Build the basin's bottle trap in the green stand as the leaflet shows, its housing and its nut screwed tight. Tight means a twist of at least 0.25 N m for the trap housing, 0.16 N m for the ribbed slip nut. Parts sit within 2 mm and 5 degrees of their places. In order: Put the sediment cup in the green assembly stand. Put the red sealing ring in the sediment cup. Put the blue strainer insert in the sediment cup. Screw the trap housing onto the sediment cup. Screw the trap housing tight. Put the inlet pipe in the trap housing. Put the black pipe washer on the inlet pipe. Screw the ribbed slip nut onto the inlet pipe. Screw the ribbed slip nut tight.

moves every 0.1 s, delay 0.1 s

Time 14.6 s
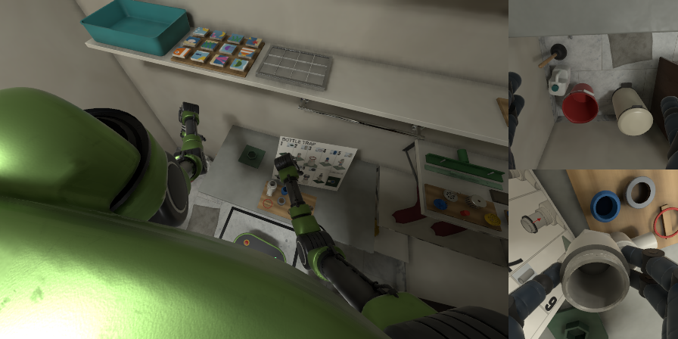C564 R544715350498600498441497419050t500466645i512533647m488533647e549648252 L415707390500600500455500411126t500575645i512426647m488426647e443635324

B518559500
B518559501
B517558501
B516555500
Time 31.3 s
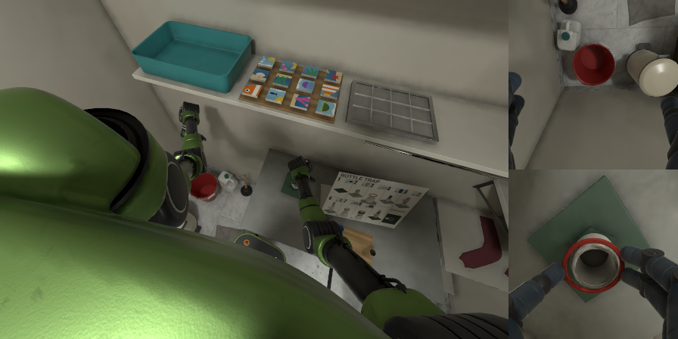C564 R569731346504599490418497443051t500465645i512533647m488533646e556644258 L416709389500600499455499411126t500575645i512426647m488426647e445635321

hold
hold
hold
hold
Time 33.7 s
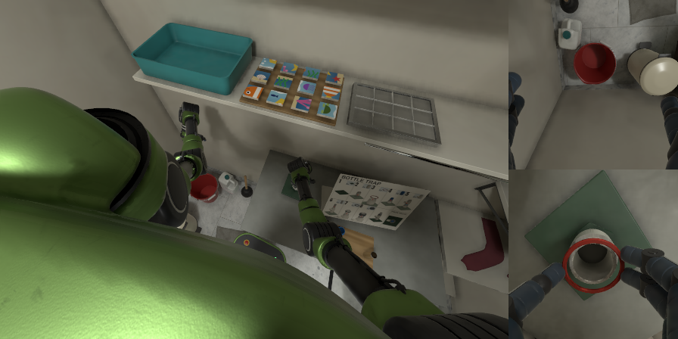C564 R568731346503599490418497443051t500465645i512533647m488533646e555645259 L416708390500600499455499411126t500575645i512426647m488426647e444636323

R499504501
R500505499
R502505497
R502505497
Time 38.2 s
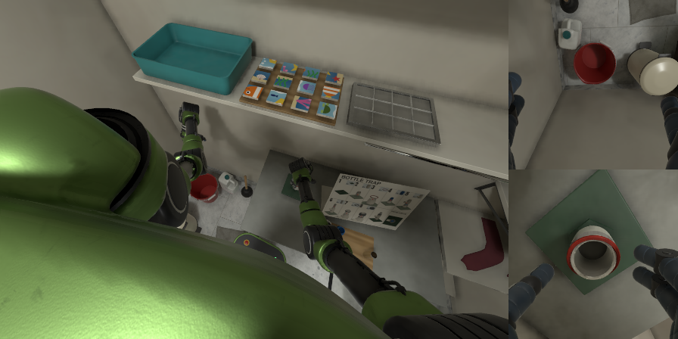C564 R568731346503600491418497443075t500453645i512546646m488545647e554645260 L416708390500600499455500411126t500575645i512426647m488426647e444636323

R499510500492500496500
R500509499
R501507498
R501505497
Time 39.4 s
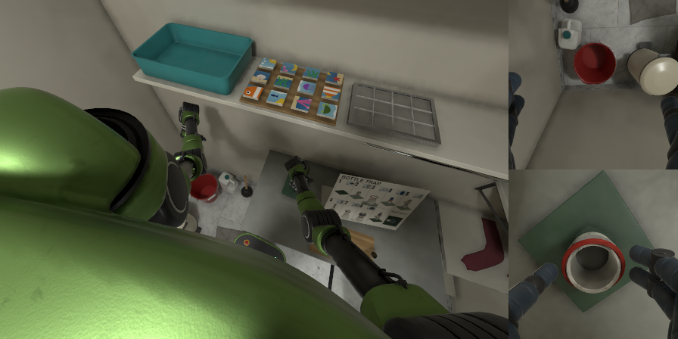C564 R568736346506598484418496443062t500460646i512538646m488539647e554640268 L416708390500600499455500411126t500575645i512426647m488426647e444636323

Rt500503500i500498500m500498500
Rt500506499i500495500m500497500
Rt500510498i500492499m500494499
Rm500493499
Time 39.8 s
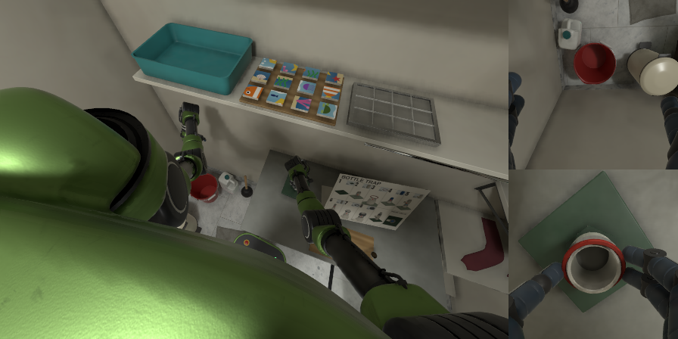C564 R568736346506598484418496443053t500465645i512534646m488534647e553640268 L416708390500600499455499411126t500575645i512426647m488426647e444636323

Rt500511497i500490498m500491498
Rt500511498i500489498m500490498
hold
Rt500510499i500490499m500491499
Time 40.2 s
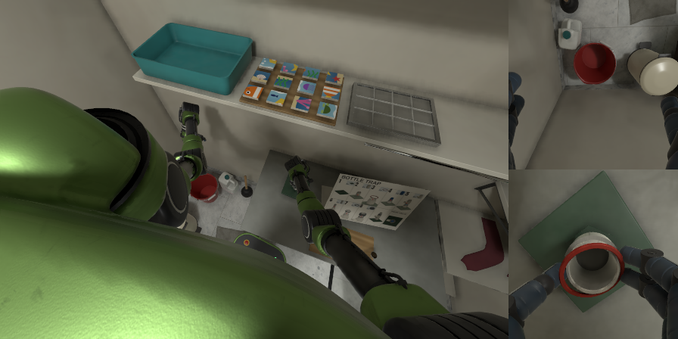C564 R568736346506598484418496443046t500468645i512531646m488531646e553640268 L416708390500600499455500411126t500575645i512426647m488426647e444636323

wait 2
Rt500510498i500493499m500493499
Rt500505499i500496499m500497499
Rt500500499i500500499m500500499
Rt500499500i500501500m500501500
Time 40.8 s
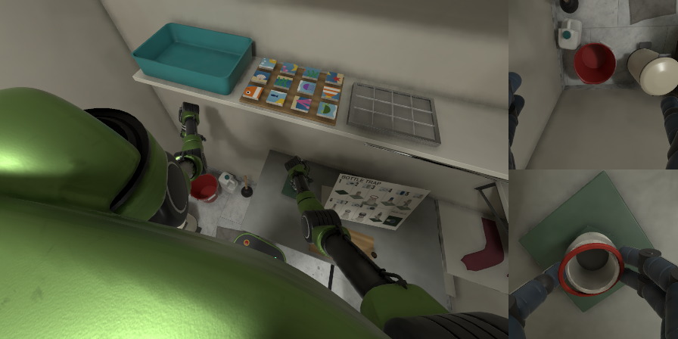C564 R568735346506598484418496443047t500467645i512531646m488531646e553640268 L416708390500600499455500411126t500575645i512426647m488426647e444636323

Rt500498500i500502500m500503500
Rt500498500i500502500
hold
Rt500497500i500503500m500503500
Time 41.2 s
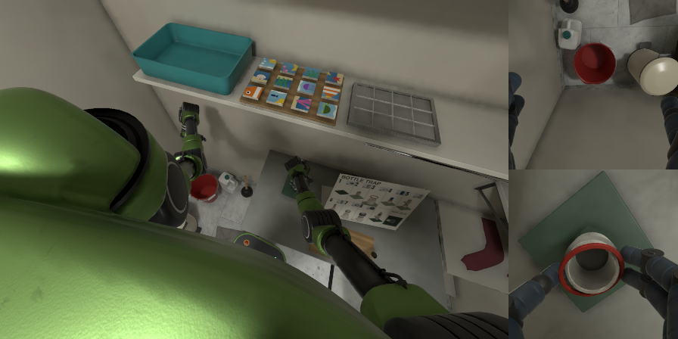C564 R568736346506598484418496443052t500465645i512533646m488534646e554640268 L416708390500600499455500411126t500575645i512426647m488426647e444636323

Rt500498500
Ri500503500
hold
Rt500497500i500504500m500503500
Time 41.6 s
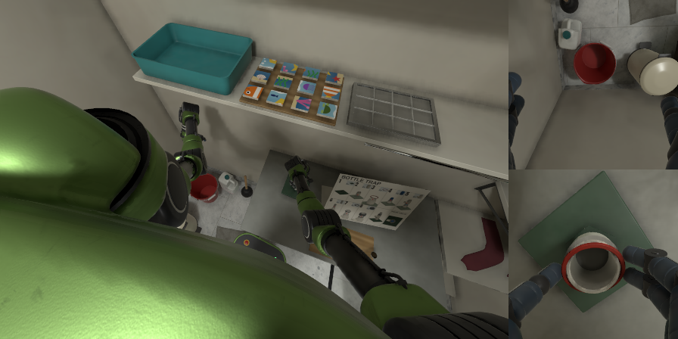C564 R568736346506598484418496443056t500463645i512536646m488536646e553640268 L416708390500600499455500411126t500575645i512426647m488426647e444636323

hold
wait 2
Rt500493500i500506500m500507500
hold
hold
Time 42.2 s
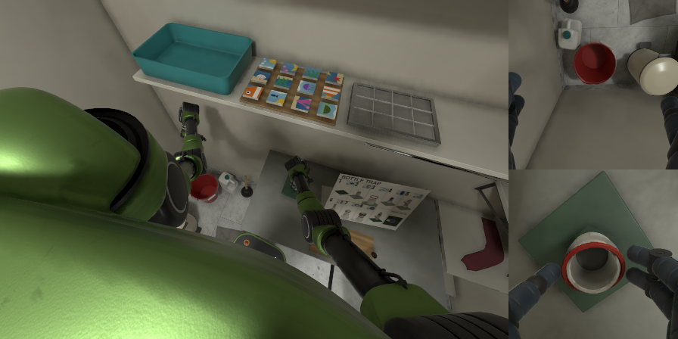C564 R568735346506598484418496443064t500459645i512540646m488540646e553640268 L416708390500600499455500411126t500575645i512426647m488426647e444636323

hold
hold
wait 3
R500497499499499497500t500504500i500498500m500498500
R500496499498498495500t500507500i500495500m500495500
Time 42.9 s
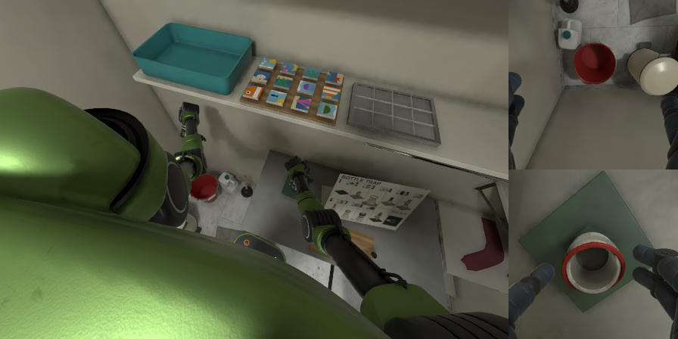C564 R568735346506598483418496443074t500454645i512544646m488545646e553640268 L416708390500600499455500411126t500575645i512426647m488426647e444636323

R499496499497497495500t500502500i500498500m500498500
R499497499498498496500t500506500i500495500m500495500
Rt500499500i500500501m500499500
hold
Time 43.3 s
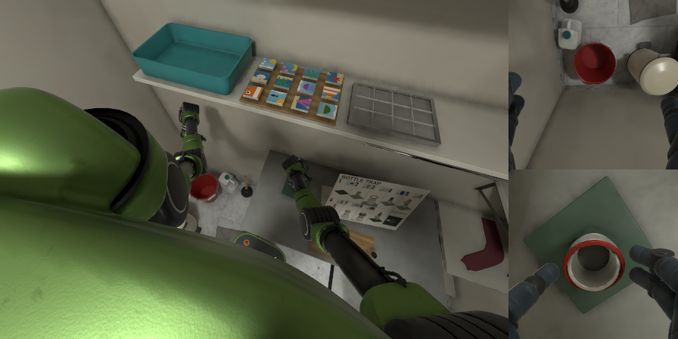C564 R568735347512597481419499441064t500460645i512540646m488541646e552638270 L416708390500600499455500411126t500575645i512426647m488426647e444636323

Ri500501500
Rt500505501i500496500m500496501
Rt500511501i500489500m500489501
Rt500504500i500498500m500497500
Rt500502500i500498500m500498500
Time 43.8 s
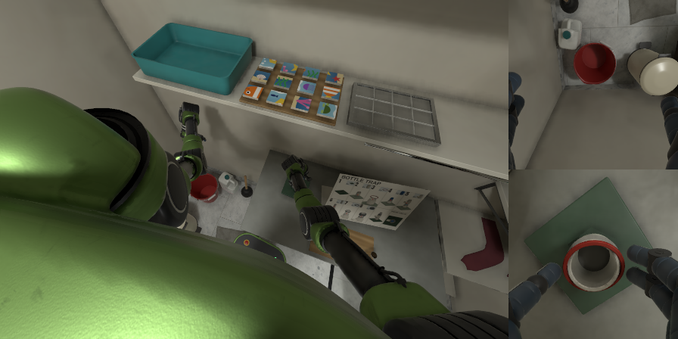C564 R568735347513597481419499441058t500463646i512538647m488537647e552638271 L416708390500600499455500411126t500575645i512426647m488426647e444636323

Rt500503499i500498499m500498499
Rt500508499i500493499m500494499
Rt500512498i500490499m500491499
Rt500512498i500491499m500491499
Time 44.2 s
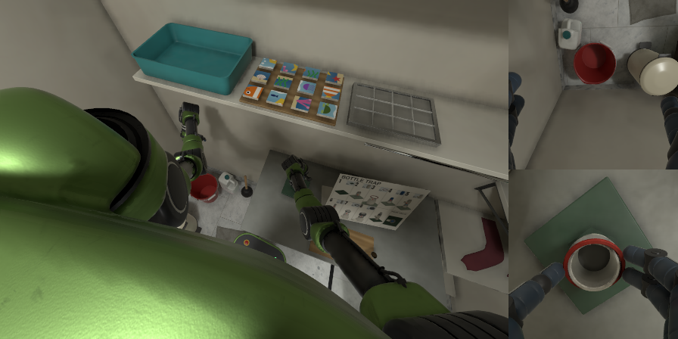C564 R568735346513597481419499441053t500465645i512535647m488535646e552638271 L416708390500600499455499411126t500575645i512426647m488426647e444636323

Ri500491499m500491499
hold
hold
R502498497504500504500
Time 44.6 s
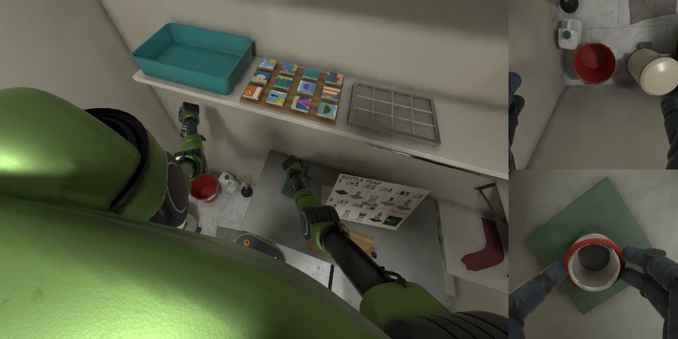C564 R568734347513597481419499441051t500466645i512535647m488534647e552638271 L416708390500600499455500411126t500575645i512426647m488426647e444636323

R503497496509500509500
R504497495512500512500
R504497495512500512500
R503498496510500509500
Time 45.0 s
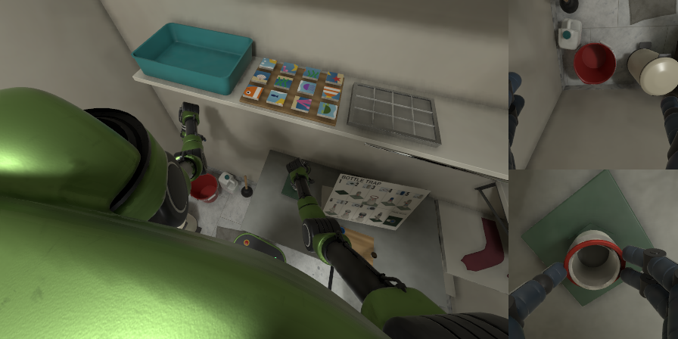C564 R569734346503599490419497441051t500466645i512535647m488533647e554643262 L416708390500600499455499411126t500575645i512426647m488426647e444636323

R502499497507500506500
hold
hold
Ri500490498
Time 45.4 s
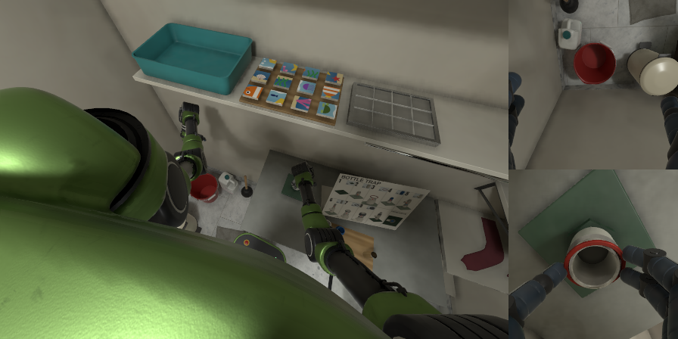C564 R569734346496600498420496441051t500466645i512535647m488533647e556647255 L416708390500600499455500411126t500575645i512426647m488426647e444636323

hold
hold
hold
Rt500508499i500492499m500494499
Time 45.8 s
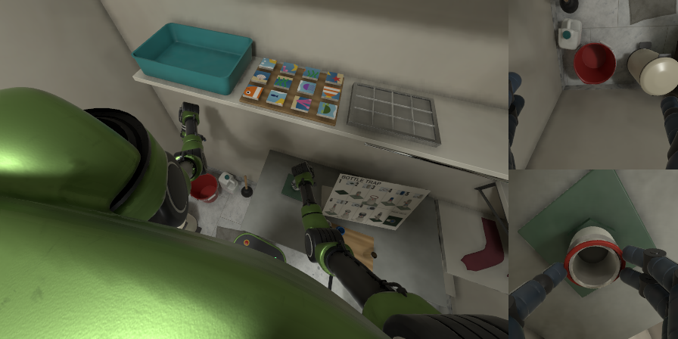C564 R569734346496600498420496441050t500466645i512535647m488533647e556647255 L416708390500600499455500411126t500575645i512426647m488426647e444636323

Rt500503500i500497500m500498500
Rt500499500i500501500m500501500
Rt500498500i500502500m500502500
Ri500502500m500502500
